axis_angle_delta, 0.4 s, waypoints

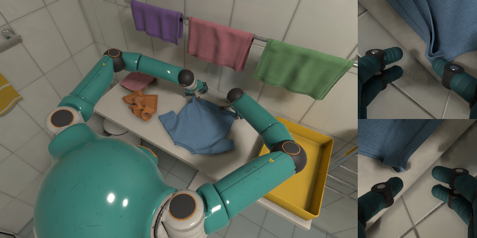R 667 -138 898, 54 3 -84, 55 74 39, 31, tips 0 -25 146, 12 24 147, -12 24 147. L 650 85 899, 55 4 -83, -63 66 -39, 32, tips 0 25 145, 12 -24 146, -12 -24 147. Base. Camera -22 -296 1667, 48 37 -79, 59 -81 -2

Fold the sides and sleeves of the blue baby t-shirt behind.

right position: -1.0 -0.5 2.8; rotation: 0.00 1.00 0.02 1.1; gripper: 3.9; thumb: 0.0 -0.4 0.0; index: 0.0 0.3 0.0; middle: 0.0 0.3 0.0
left position: -1.1 0.4 2.8; rotation: -0.54 0.11 0.84 7.2; gripper: 3.9; thumb: 0.0 0.3 0.0; index: 0.0 -0.3 0.0; middle: 0.0 -0.4 0.0
